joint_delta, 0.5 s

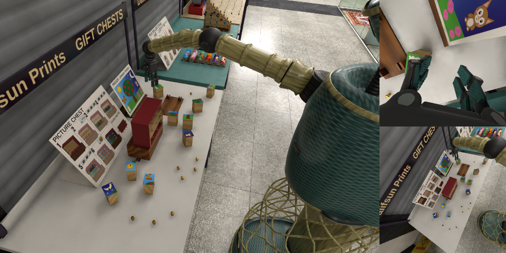R joints 102 32 -21 39 16 -63 97, 833 -801 93, -1 0 -100, 64 -76 -1, 64. Torso joints 703. Base. Camera 621 647 987, -3 -75 -66, -100 0 5

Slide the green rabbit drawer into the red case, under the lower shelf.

R563486479584489532494500 B500500500
